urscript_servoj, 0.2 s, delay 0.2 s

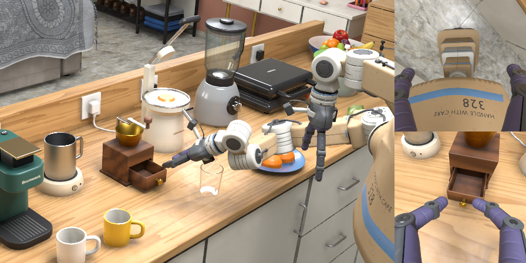R joints 67 28 -72 93 67 -106 109, 588 -334 119, 67 -44 -60, -55 -84 0, 34, tips 0 -26 146, 0 25 147. L joints 167 -16 -125 76 -22 83 -56, 282 -30 309, 0 0 -100, 0 -100 0, 126, tips 0 75 146, 0 -74 147. Torso joints 485. Camera 702 1307 1009, -10 -90 -43, -99 6 10
servoj([1.1722, 0.4933, -1.2599, 1.6204, 1.1678, -1.8566, 1.9028]) # right
rq_move(186) # right
set_thumb([0.000, -0.026, 0.146]) # right
set_index([0.000, 0.025, 0.147]) # right
servoj([2.9167, -0.2811, -2.1866, 1.3181, -0.3868, 1.4437, -0.9727]) # left
rq_move(0) # left
set_thumb([0.000, 0.075, 0.146]) # left
set_index([0.000, -0.074, 0.147]) # left
set_torso([0.485])

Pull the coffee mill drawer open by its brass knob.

halt
